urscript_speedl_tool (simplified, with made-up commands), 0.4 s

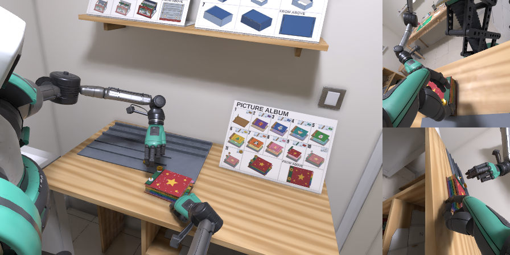R 36 679 660, 16 90 41, -66 -22 72, 0, tips 33 78 94, 29 110 122, 6 40 64, -10 37 59, -22 37 54. L -112 589 856, 0 100 -3, -5 3 100, 33, tips 15 -23 124, 24 -71 125, 6 -71 125, -10 -40 66, -21 -39 59. Base. Camera 679, 3 45 89, 100 -8 0

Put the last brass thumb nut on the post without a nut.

right: speedl(in_tool([0.000, 0.000, 0.000, 0.00, 0.00, 0.00]), a=5)
right: rq_move(255)
right: set_thumb([0.000, 0.000, 0.000])
right: set_index([0.000, 0.000, 0.000])
right: set_middle([0.000, 0.000, 0.000])
right: set_ring([0.000, 0.000, 0.000])
right: set_little([0.000, 0.000, 0.000])
left: speedl(in_tool([0.033, 0.110, 0.040, -0.01, -0.05, -1.20]), a=5)
left: rq_move(167)
left: set_thumb([0.000, 0.000, 0.000])
left: set_index([0.000, 0.000, 0.000])
left: set_middle([0.000, 0.000, 0.000])
left: set_ring([0.000, 0.000, 0.000])
left: set_little([0.000, 0.000, 0.000])
set_base([0.000, 0.000, 0.000])
